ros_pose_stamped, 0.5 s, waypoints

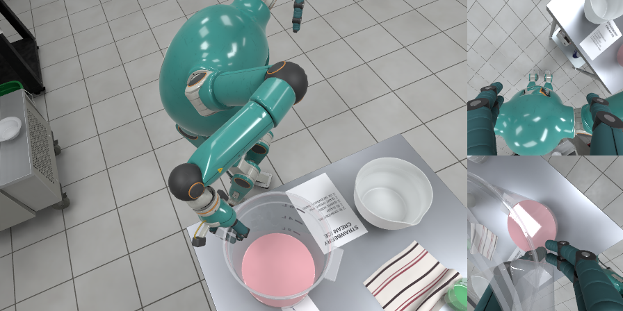R 302 -583 182, 31 0 -95, -95 3 -31, 0, tips 0 -6 145, 12 8 146, -12 7 146. L 301 -45 418, 0 0 -100, 0 -100 0, 126, tips 0 75 145, 12 -74 147, -12 -74 147. Camera 500 -824 990, -30 46 -84, 92 37 -12
right_pose: {position: {x: 0.3018, y: -0.5831, z: 0.1817}, orientation: {x: -0.687, y: 0.709, z: -0.110, w: 0.113}}
right_gripper: {position: 0.0000}
right_thumb: {thumb_x: 0.0000, thumb_y: -0.0060, thumb_z: 0.1446}
right_index: {index_x: 0.0115, index_y: 0.0080, index_z: 0.1461}
right_middle: {middle_x: -0.0115, middle_y: 0.0071, middle_z: 0.1461}
left_pose: {position: {x: 0.3006, y: -0.0447, z: 0.4180}, orientation: {x: 1.000, y: 0.000, z: 0.000, w: 0.000}}
left_gripper: {position: 0.1261}
left_thumb: {thumb_x: 0.0000, thumb_y: 0.0752, thumb_z: 0.1454}
left_index: {index_x: 0.0115, index_y: -0.0741, index_z: 0.1465}
left_middle: {middle_x: -0.0115, middle_y: -0.0741, middle_z: 0.1465}

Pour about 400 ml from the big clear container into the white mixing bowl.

right_pose: {position: {x: 0.3407, y: -0.5862, z: 0.2140}, orientation: {x: -0.695, y: 0.713, z: -0.063, w: 0.067}}
right_thumb: {thumb_x: 0.0000, thumb_y: 0.0135, thumb_z: 0.1329}
right_index: {index_x: 0.0115, index_y: -0.0088, index_z: 0.1383}
right_middle: {middle_x: -0.0115, middle_y: -0.0086, middle_z: 0.1385}
left_pose: {position: {x: 0.3010, y: -0.0441, z: 0.4179}, orientation: {x: 1.000, y: 0.000, z: 0.000, w: 0.000}}
